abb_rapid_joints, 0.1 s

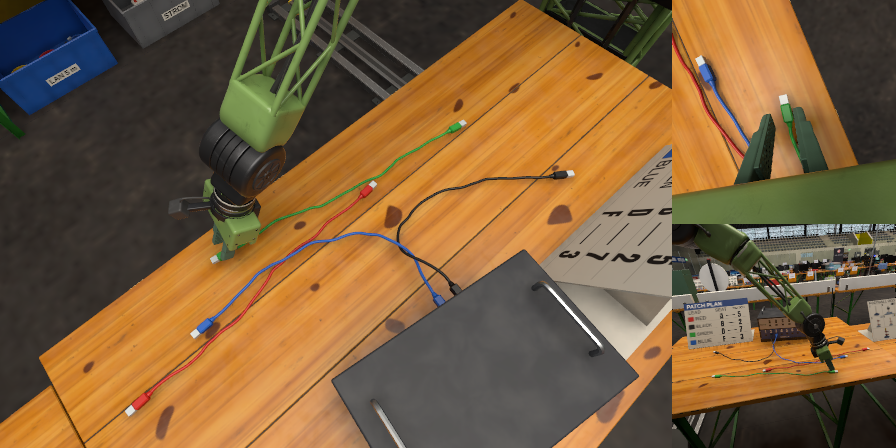R joints 2 67 73 -13 16 20, 1145 -44 30, 41 -7 -91, -17 -99 0, 25. Torso joints 830. Base. Camera 1148 318 726, -25 -34 -91, -75 66 -4
MoveAbsJ [1.5,67.4,72.8,-12.9,15.6,20.0], vmax, fine, tool0;
g_MoveTo 25.0;
Set_torso [830.0];
Set_base [0.0,0.0,0.0];

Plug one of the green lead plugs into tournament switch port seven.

MoveAbsJ [1.6,67.6,72.5,-12.9,15.6,19.9], vmax, fine, tool0;
Set_base [0.0,0.1,0.0];
